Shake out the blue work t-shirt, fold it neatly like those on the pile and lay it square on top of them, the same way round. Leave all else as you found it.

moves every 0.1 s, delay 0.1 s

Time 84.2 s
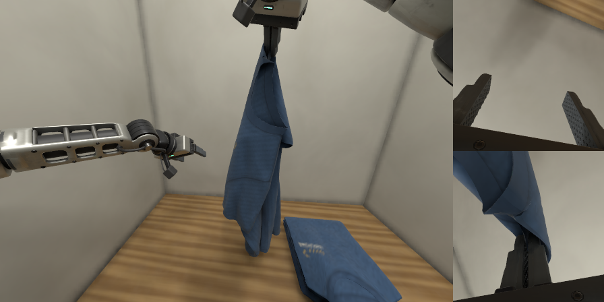C518 R528470360523555580417468545002e554487278 L470547380536553577407529523083e400518285 E503518

R499500502505510514500
R498500502505510514500
R499499502505510513500
R499499502505510513500
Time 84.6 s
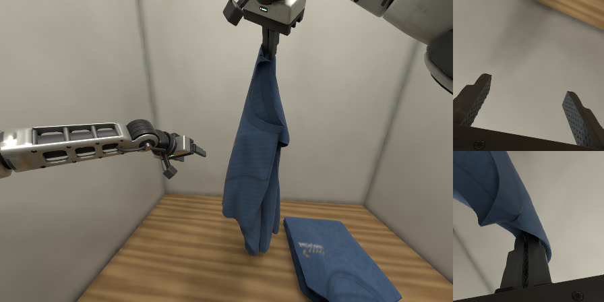C518 R528470361523554581430451553002e553488278 L470547380536553577407529523083e400518285 E503518

R499499502505510513500
R499499502505510514500
R500499502505510514500
R500499502506510513500
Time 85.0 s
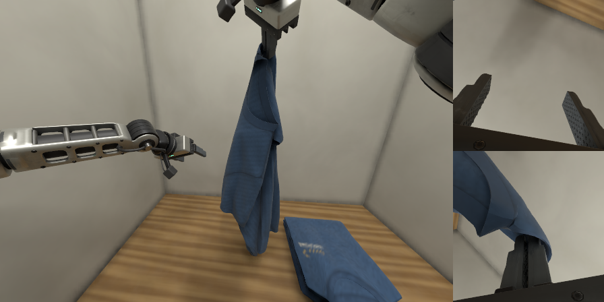C518 R527470362525554581453434558002e551488279 L470547380536553577407529523083e400518285 E503518

R499500502506510513500
R499500502506510513500
R500499502505510513500
R500500502505510514500
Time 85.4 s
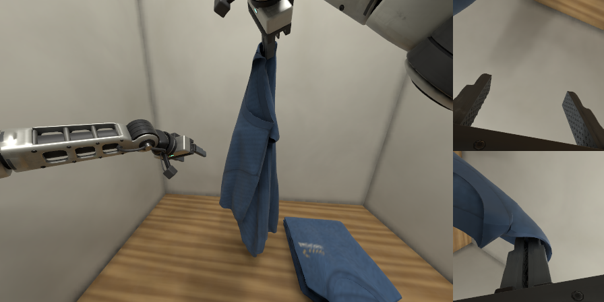C518 R527470363526552581473423558002e550489279 L470547380536553577407529523083e400518285 E503518

R499500501506510514500
R499501502506510513500
R499501502506509513500
R499501502506509513500
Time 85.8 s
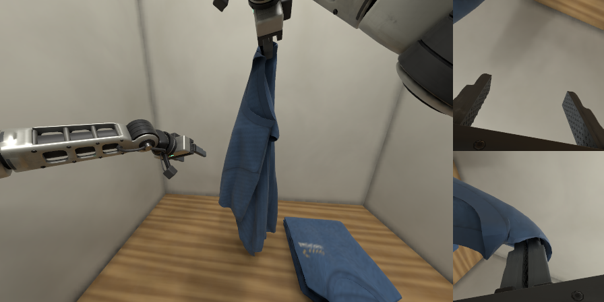C518 R527470364528551581497416554002e549489279 L470547380536553577407529523083e400518285 E503518

R500500502506510514500e497498498
R500500501505510514500
R500500501505509513500
R500501501504507510500
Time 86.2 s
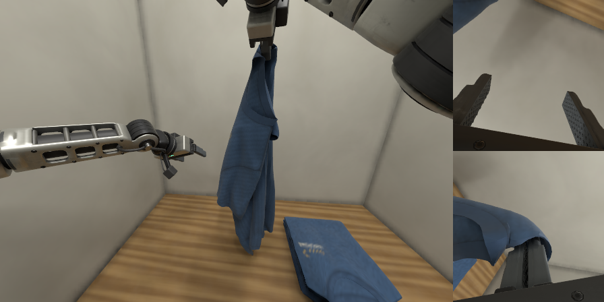C518 R527470365529550581524414545002e548489279 L470547380536553577407529523083e400518285 E503518

R500501501503505506500
hold
R499499500
hold
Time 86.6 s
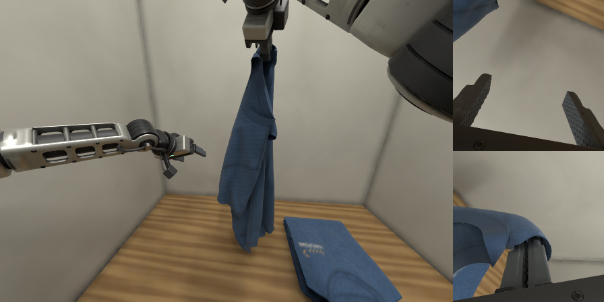C518 R527471365530550581533415540002e547490279 L470547380536553577407529523083e400518285 E503518

hold
hold
hold
hold
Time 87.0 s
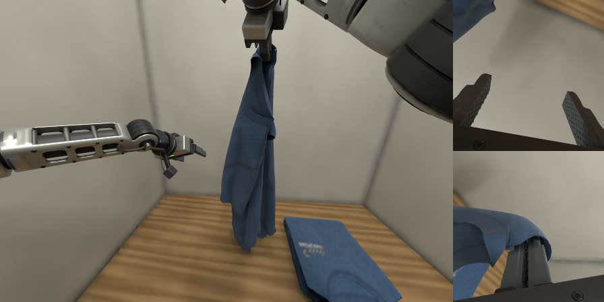C518 R527471365530550581533415540002e547490279 L470547380536553577407529523083e400518285 E503518

hold
hold
hold
hold
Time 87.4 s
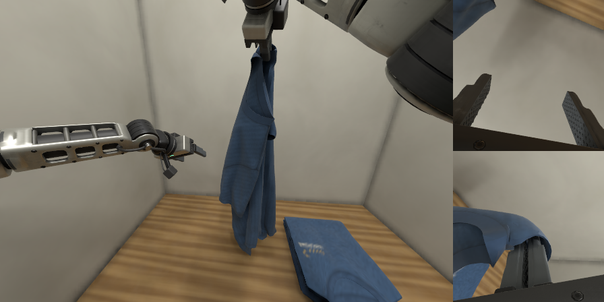C518 R527471365530550581533415540002e547490279 L470547380536553577407529523083e400518285 E503518

hold
hold
hold
hold
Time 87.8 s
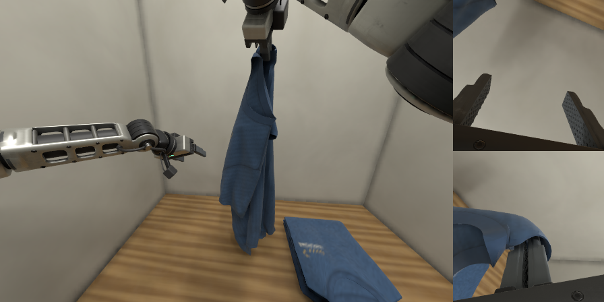C518 R527471365530550581533415540002e547490279 L470547380536553577407529523083e400518285 E503518

hold
hold
hold
hold
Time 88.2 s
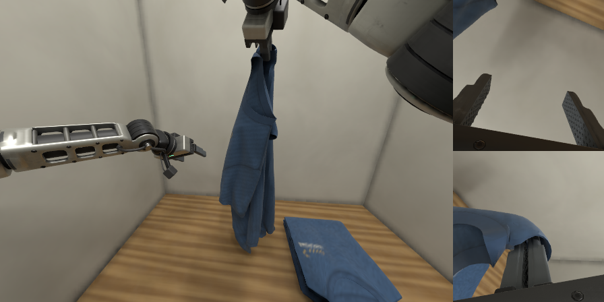C518 R527471365530550581533415540002e547490279 L470547380536553577407529523083e400518285 E503518

hold
hold
hold
hold
hold
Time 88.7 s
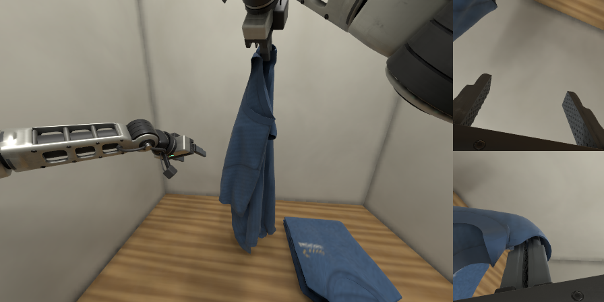C518 R527471365530550581533415540002e547490279 L470547380536553577407529523083e400518285 E503518

hold
hold
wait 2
R503504503
R506510507
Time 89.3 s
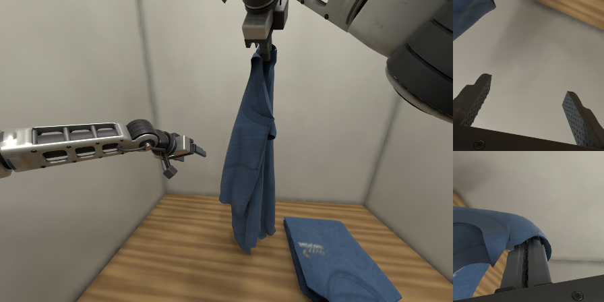C518 R527471365530550581533415540002e547490279 L470547380536553577407529523083e400518285 E503518

R510515513
R512518517
R512521518
R512521518
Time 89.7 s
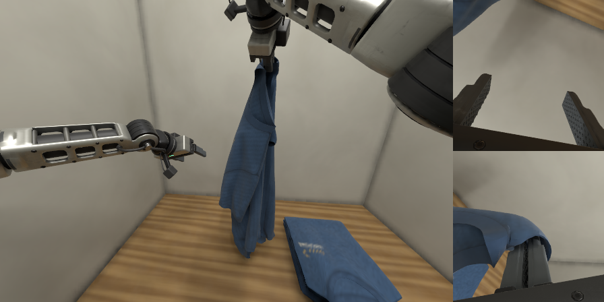C518 R531479372531550581533415540002e553494284 L470547380536553577407529523083e400518285 E503518

R513521518
R513521518501500501500
R512522517
R511521516
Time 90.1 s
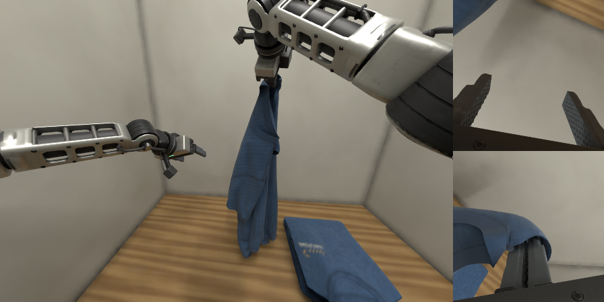C518 R536487379530550581534415540002e557498287 L470547380536553577407529523083e400518285 E503518

R508516512
R505510508
hold
hold
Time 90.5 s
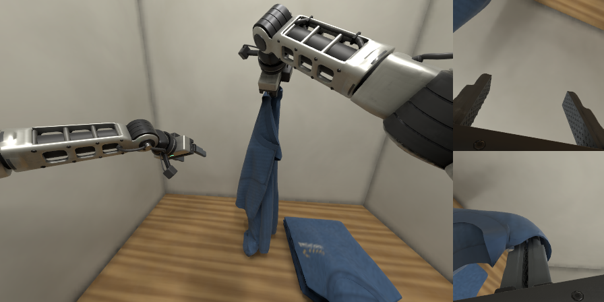C518 R539493383530550581534415540002e560503289 L470547380536553577407529523083e400518285 E503518

hold
hold
hold
hold
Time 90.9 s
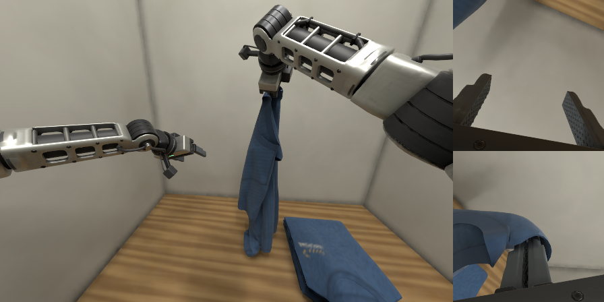C518 R539493383530550581534415540002e560503290 L470547380536553577407529523083e400518285 E503518

hold
R500499500
hold
hold
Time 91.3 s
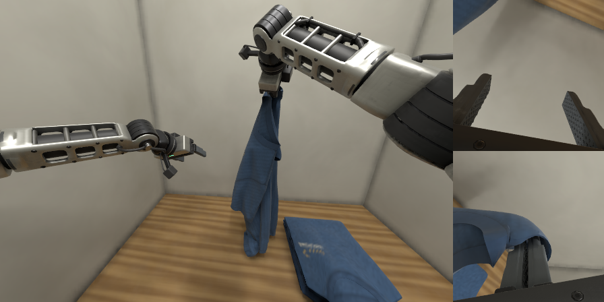C518 R539493383530550581534415540002e560503289 L470547380536553577407529523083e400518285 E503518

hold
L502500499499500499500
L506502497498500496500
L511503495496500492500
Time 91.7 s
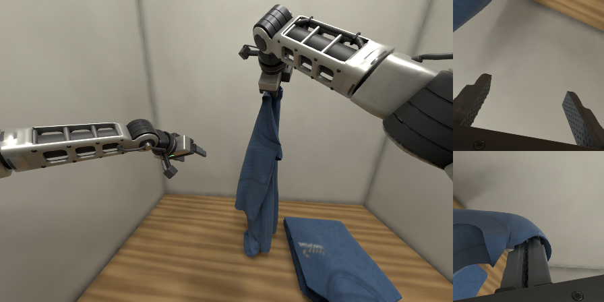C518 R539493383530550581534415540002e560503289 L471547380537553576408532523083e400518285 E503518

L515505493494500488500e500502501
L520506490492500483500e500503501
L525507486490499479500
L529506483487498476500
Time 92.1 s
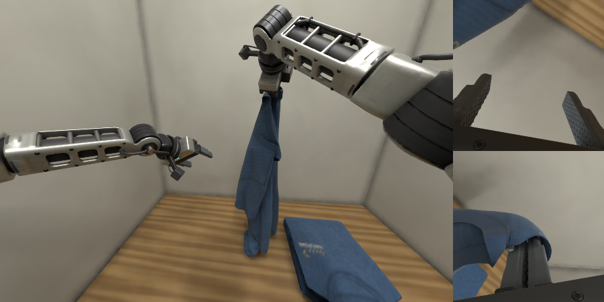C518 R539493383530550581534415540002e560503290 L478549376547551571416551519083e401519286 E503518

L532504481484498472500e500509503
L534503478480498469500e500510503
L535501475477498466500e500511503
L535498474474497464500
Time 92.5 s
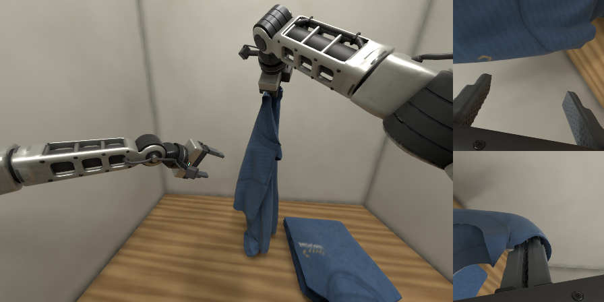C518 R539493383530550581534415540002e560503290 L491551368566544561445583499083e401523287 E503518

L533494473470497462500
L531491472467497460500
L528488473463497459500
L524486474460497458500
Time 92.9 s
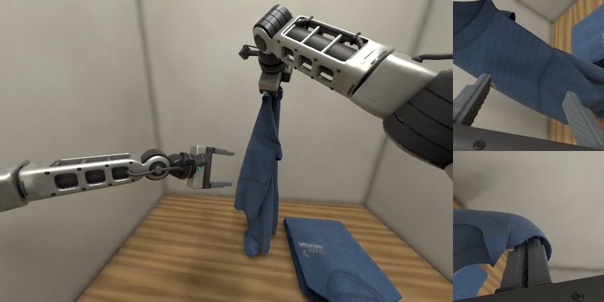C518 R539493383530550581534415540002e560503289 L507547355585522547505586450083e400532289 E503518

L520484476457497458500
L514483480454498458500
L509482484453499457500e499522501
L503484488451499457500
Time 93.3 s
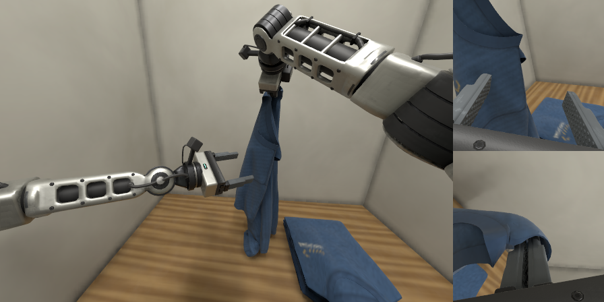C518 R539493383530550581534415540002e560503289 L513541347589496545545520413083e400539289 E503518

L499486491450500457500e500521499
L494490496450500457500e499522498
L490494500451500458500e498520497
L487500502452500458500e500520497
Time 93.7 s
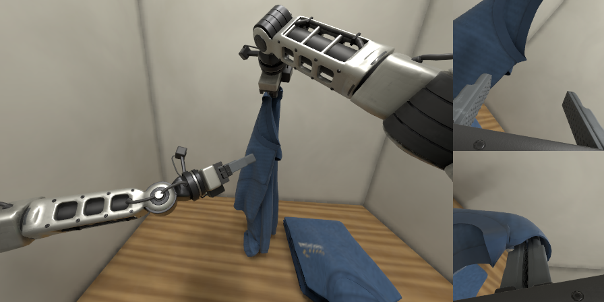C518 R539493383530550581534415540002e560503289 L511536345580478555528433432083e400547288 E503518

L485505503453500459500e499520496
L484510504455499460500e500519496
L483514505457498461500e498518495
L483518504459498462500e499516495
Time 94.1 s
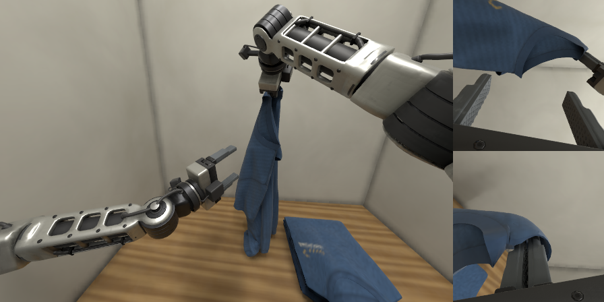C518 R539493383530550581534415540002e560503289 L504540346565477573476403491083e399555286 E503518

L483522502461497464500e500514495
L484524500464495467500e499514495
L485525499467495469500e500512495
L486525497470494472500e499512495
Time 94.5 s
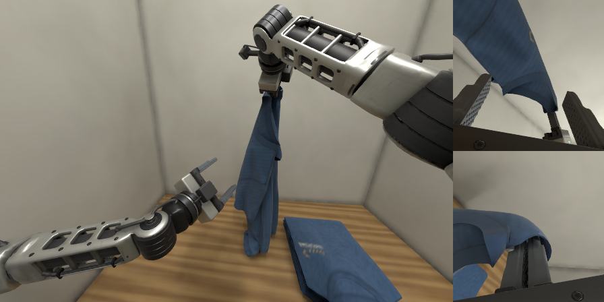C518 R539493383530550581534415540002e560503290 L498548347552489584436429530083e399559285 E503518

L487524496473493475500e499511495
L489524494476494478500e500510495
L491521494479494481500e499508496
L492519494482494484500e499508496
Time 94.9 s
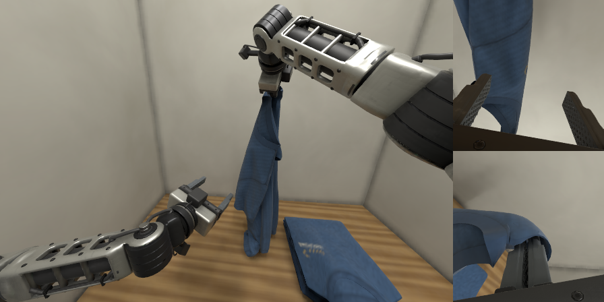C518 R539493383530550581534415540002e560503290 L492560345542507590413476543083e398565282 E503518

L493515495486495487500e500505497
L495513495489496490500e501503498
L496509497492496493500
L498505498495498495500
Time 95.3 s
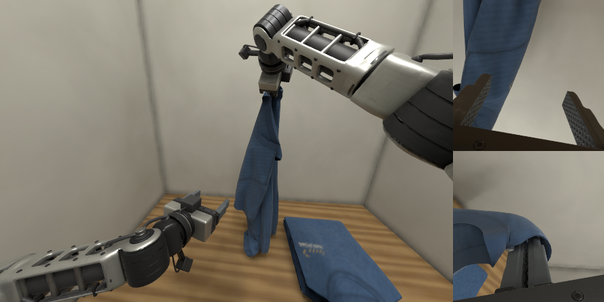C518 R539493383530550581534415540002e560503289 L490565343538516591408496540083e398566281 E503518

L499502499
hold
hold
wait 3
L507501499500499500500
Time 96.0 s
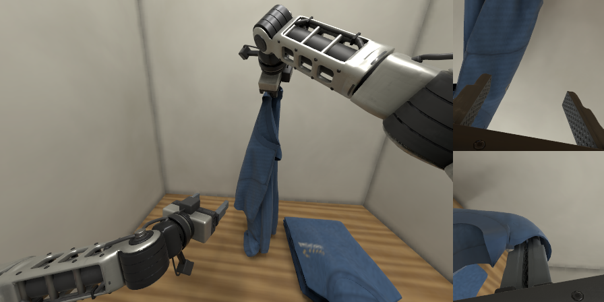C518 R539493383530550581534415540002e560503290 L489566342538517591408500539083e398567280 E503518

L516501498500497500503
L526503496500496500500
L533504495501496500494e539514519
L536504495501495500500e544513519
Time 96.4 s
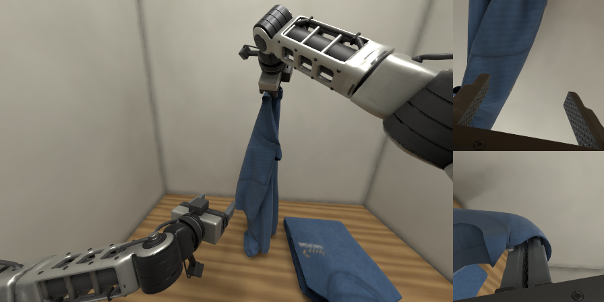C518 R539493383530550581534415540002e560503289 L497567341534517592406500535086e410572287 E503518

L536504495501495500500e546512515
L536505495501495499500e546512511
L537505495501495499500e547510509
L537504495501495500500e547508506
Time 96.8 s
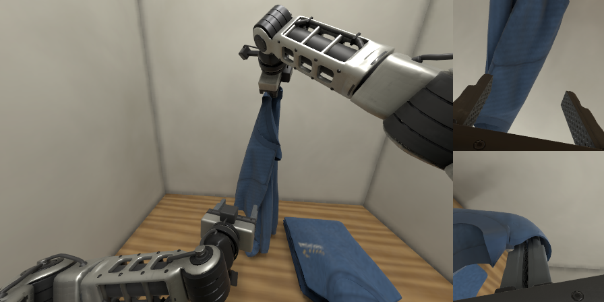C518 R539493383530550581534415540002e560503290 L513569339527515595404500528080e430577292 E503518

L535503494501496500503e544505503
L527504494501497500500
L516503496500498500500
L507501499500499500495
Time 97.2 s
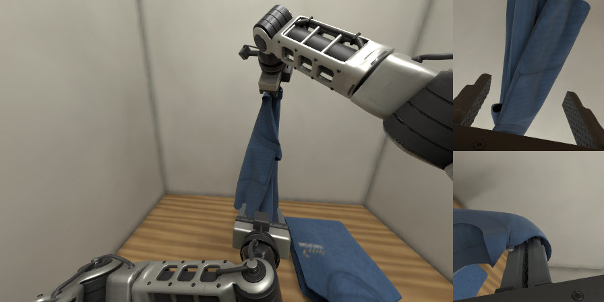C518 R539493383530550581534415540002e560503290 L526570337522514597402500522083e445579293 E503518

hold
hold
hold
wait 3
L504498504501497501503
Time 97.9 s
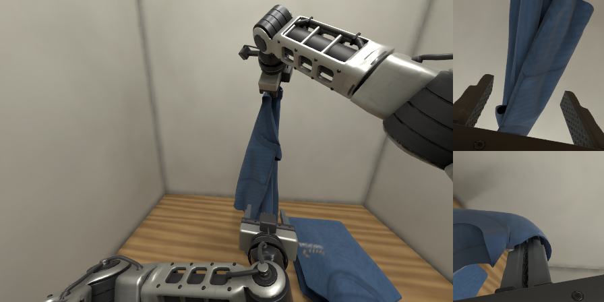C518 R539493383530550581534415540002e560503290 L527570337521514597402500522078e445579293 E503518

L508495510502494503497
L512492516504491505500
L513490520505488507495
L513490523505487508500
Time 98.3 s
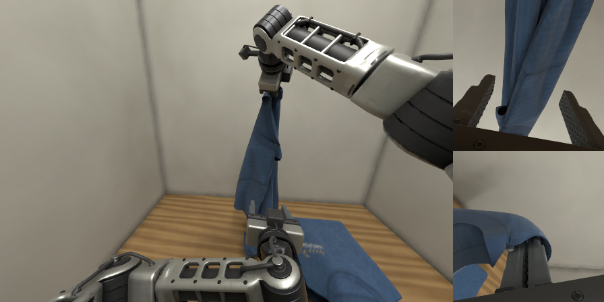C518 R539493383530550581534415540002e560503290 L530569341513511598401495514075e452577294 E503518

L511490524505487507500e534483501
L506492525505487507500e529483500
L503494526505488507500e526485499
L501497529504491505500e519488498
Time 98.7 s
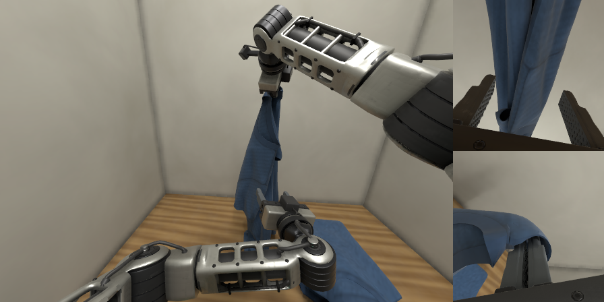C518 R539493383530550581534415540002e560503290 L534564353490503599402483491073e469569294 E503518

L499499532502495503503e512489500
L495500533
L494500532500500500496
L494501524
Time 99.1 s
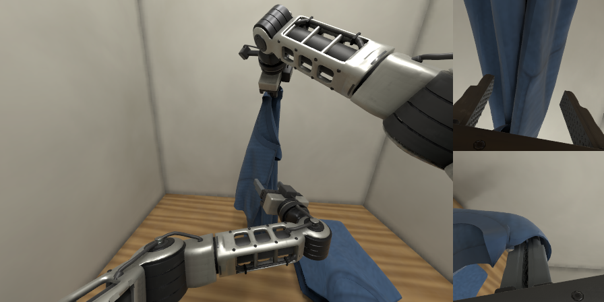C518 R539493383530550581534415540002e560503289 L533564366483500599404479483076e473565294 E503518

L496500515
L497500507
hold
hold
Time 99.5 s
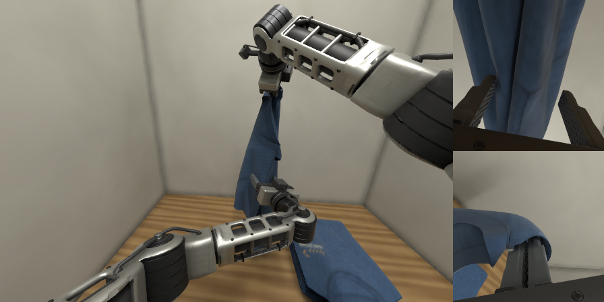C518 R539493383530550581534415540002e560503289 L532564372483500599403480484073e473564294 E503518

hold
hold
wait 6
L501499497500500500496
L501499494500500500483
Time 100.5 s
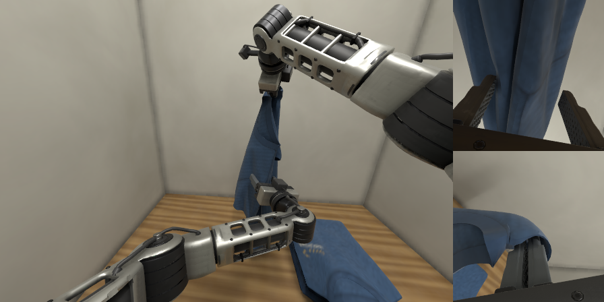C518 R539493383530550581534415540002e560503289 L532564372484500599403480484073e472565294 E503518

L501500494
L501500496
hold
hold
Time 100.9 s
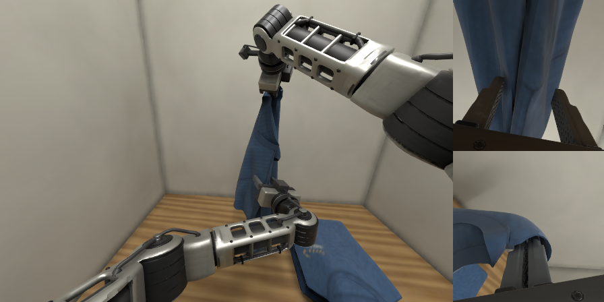C518 R539493383530550581534415540002e560503289 L532564370484500599403479484056e472565294 E503518

L500500500500500500483
L499500500
L499500500500500500481
L499500500
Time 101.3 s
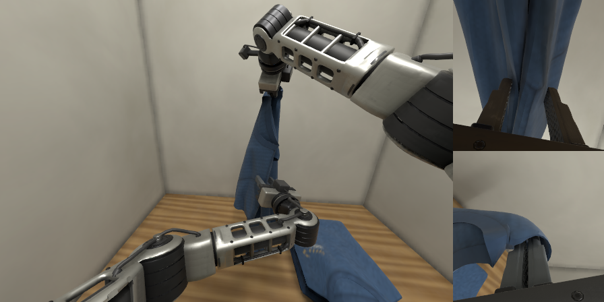C518 R539493383530550581534415540002e560503289 L532564370484500599403479484039e472565294 E503518

L499499501500500500490
L499499501500500500490
L500500502500500500495
L500500501
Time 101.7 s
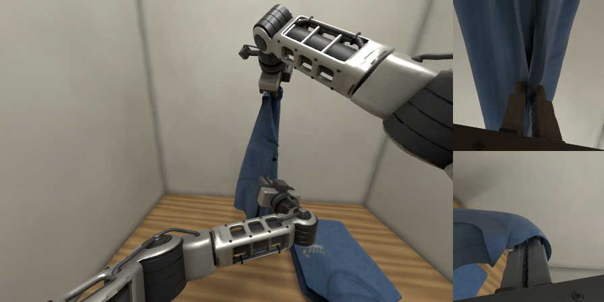C518 R539493383530550581534415540002e560503289 L532564370484500599403479484009e472565294 E503518

hold
hold
hold
L500500500500500500490
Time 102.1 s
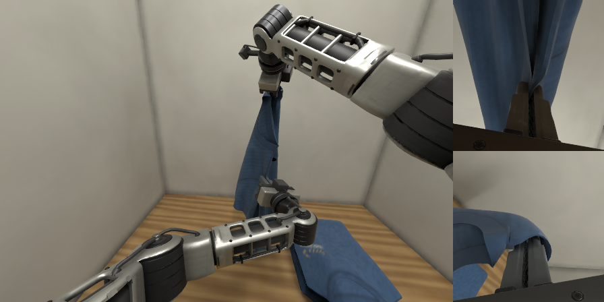C518 R539493383530550581534415540002e560503289 L532563370484500599403479484004e472565294 E503518

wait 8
L496498498
L490496495
L483493493
L479491492
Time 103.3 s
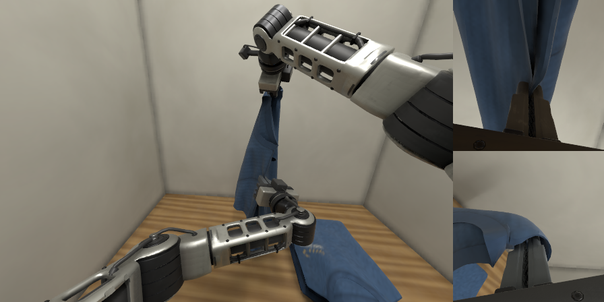C518 R539493383530550581534415540002e560503289 L529562369484500599403479484003e467566296 E503518

L477490492
L477491491e476499506
L477491491
L477490492
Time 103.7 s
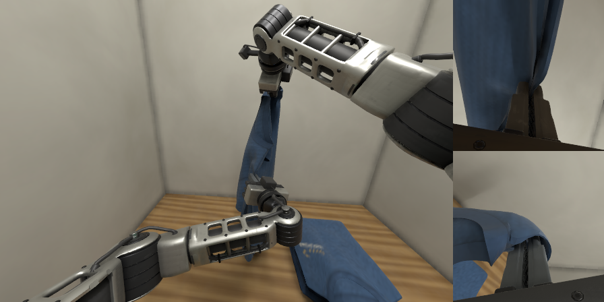C518 R539493383530550581534415540002e560503289 L521559366484500599403479484003e459567298 E503518

L482493494
L489496496
L495498498
hold
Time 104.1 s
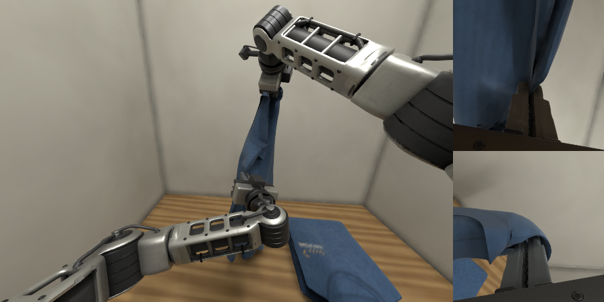C518 R539493383530550581534415540002e560503290 L513556363484500599403479484003e451567299 E503518

hold
hold
hold
hold
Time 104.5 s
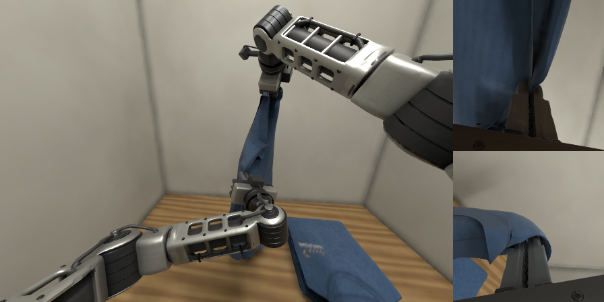C518 R539493383530550581534415540002e560503290 L513556363484500599403479484003e451567299 E503518

hold
hold
hold
hold
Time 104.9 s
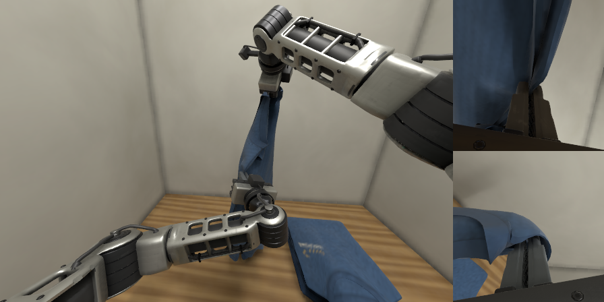C518 R539493383530550581534415540002e560503290 L513556363484500599403479484003e451567299 E503518

hold
hold
hold
hold
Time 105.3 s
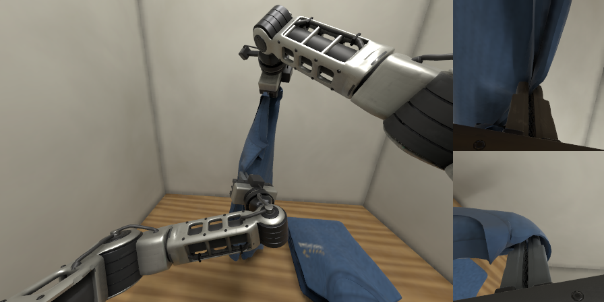C518 R539493383530550581534415540002e560503290 L513556363484500599403479484003e451567299 E503518

hold
hold
hold
hold
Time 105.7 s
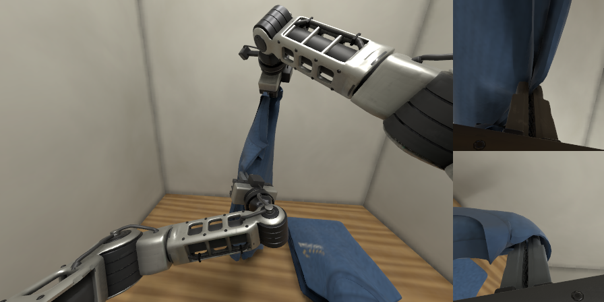C518 R539493383530550581534415540002e560503290 L513556363484500599403479484003e451567299 E503518

hold
hold
L505503502
L511505505
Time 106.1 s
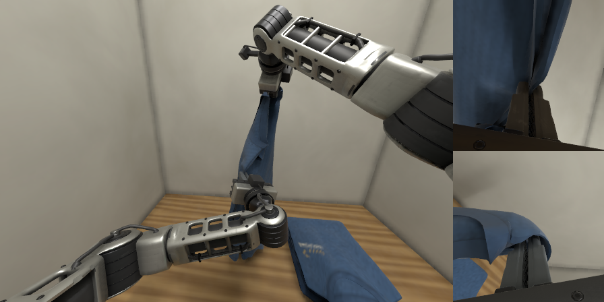C518 R539493383530550581534415540002e560503290 L514556363484500599403479484003e452567299 E503518

L518507507
L523508509
L526510510
L526511510
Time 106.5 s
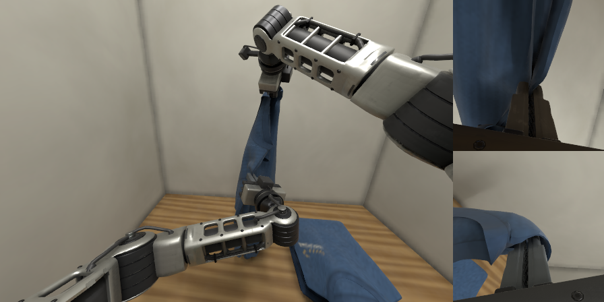C518 R539493383530550581534415540002e560503290 L522560367483500599404479484003e462567297 E503518

L525511509
L523510508500500500528e526493494
L516506502
R499499500500500500500 L508502497500501500511
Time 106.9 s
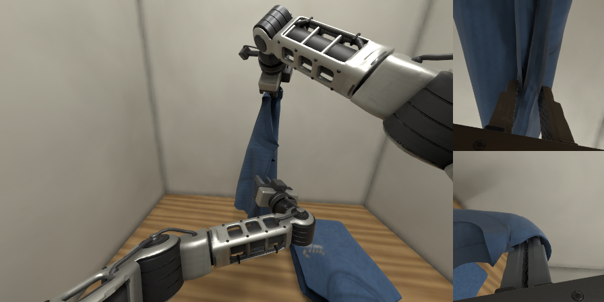C518 R539493383530550581534415540002e560503290 L531564370483500599404479483031e470565295 E503518

L503500493
L501500492
L501500494
hold
